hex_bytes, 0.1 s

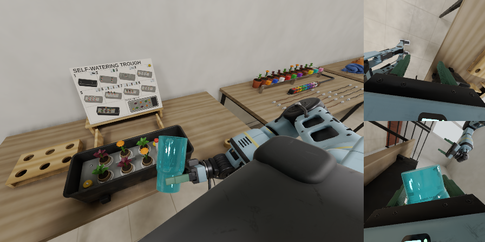R -47 451 215, -97 -4 -23, 17 -77 -61, 85. L -432 352 -34, 0 100 0, -51 0 86, 69. Base. Head -32 41. Camera 1415, 0 66 75, 100 0 0

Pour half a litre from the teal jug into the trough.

8008008008008008005168008008008008008005E5800800800800800
